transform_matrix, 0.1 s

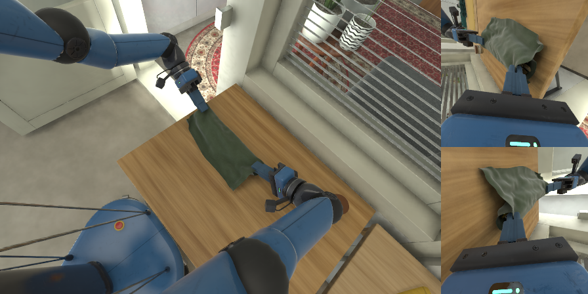R 582 -130 48, 0 85 -53, 0 53 85, 2. L 583 142 52, 0 -84 -54, 0 54 -84, 3. Base. Camera 293 -200 679, 35 27 -90, 76 -65 9
right matrix: -1.000 -0.003 -0.001 0.582 -0.003 0.535 0.845 -0.130 -0.002 0.845 -0.535 0.048; gripper: 0.002
left matrix: -1.000 0.004 0.000 0.583 0.002 0.539 -0.842 0.142 -0.004 -0.842 -0.539 0.052; gripper: 0.003
base: 0.000 0.000 0.000

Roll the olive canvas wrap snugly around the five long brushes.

right matrix: -1.000 -0.004 -0.001 0.584 -0.003 0.537 0.844 -0.130 -0.002 0.844 -0.537 0.045; gripper: 0.001
left matrix: -1.000 0.004 0.001 0.585 0.002 0.541 -0.841 0.142 -0.004 -0.841 -0.541 0.049; gripper: 0.006
